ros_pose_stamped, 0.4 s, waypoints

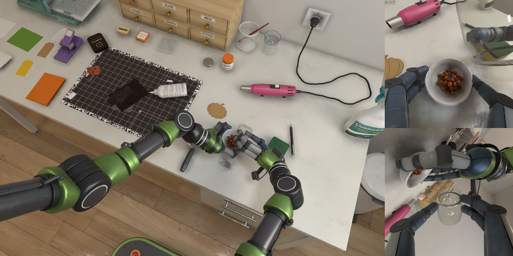R 650 -133 111, 44 89 -7, -64 37 67, 41, tips 0 -29 145, 12 29 146, -12 30 146. L 661 -98 24, 59 -47 -66, -62 -79 0, 72, tips 0 46 145, 12 -45 146, -12 -41 146. Camera 232 -162 954, 39 21 -90, 43 -90 -2
right_pose: {position: {x: 0.6502, y: -0.1328, z: 0.1107}, orientation: {x: -0.135, y: 0.719, z: 0.545, w: 0.409}}
right_gripper: {position: 0.0412}
right_thumb: {thumb_x: 0.0000, thumb_y: -0.0290, thumb_z: 0.1449}
right_index: {index_x: 0.0115, index_y: 0.0286, index_z: 0.1464}
right_middle: {middle_x: -0.0115, middle_y: 0.0301, middle_z: 0.1465}
left_pose: {position: {x: 0.6606, y: -0.0975, z: 0.0240}, orientation: {x: 0.860, y: -0.298, z: 0.392, w: 0.136}}
left_gripper: {position: 0.0723}
left_thumb: {thumb_x: 0.0000, thumb_y: 0.0460, thumb_z: 0.1452}
left_index: {index_x: 0.0115, index_y: -0.0454, index_z: 0.1461}
left_middle: {middle_x: -0.0115, middle_y: -0.0413, middle_z: 0.1463}

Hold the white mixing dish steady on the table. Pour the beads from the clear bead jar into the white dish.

right_pose: {position: {x: 0.6243, y: -0.1512, z: 0.1268}, orientation: {x: 0.007, y: 0.704, z: 0.622, w: 0.343}}
right_gripper: {position: 0.0263}
right_thumb: {thumb_x: 0.0000, thumb_y: -0.0198, thumb_z: 0.1430}
right_index: {index_x: 0.0115, index_y: 0.0220, index_z: 0.1452}
right_middle: {middle_x: -0.0115, middle_y: 0.0207, middle_z: 0.1446}
left_pose: {position: {x: 0.6606, y: -0.0976, z: 0.0238}, orientation: {x: 0.860, y: -0.298, z: 0.391, w: 0.136}}
left_gripper: {position: 0.0573}
left_thumb: {thumb_x: 0.0000, thumb_y: 0.0351, thumb_z: 0.1445}
left_index: {index_x: 0.0115, index_y: -0.0362, index_z: 0.1456}
left_middle: {middle_x: -0.0115, middle_y: -0.0333, middle_z: 0.1455}
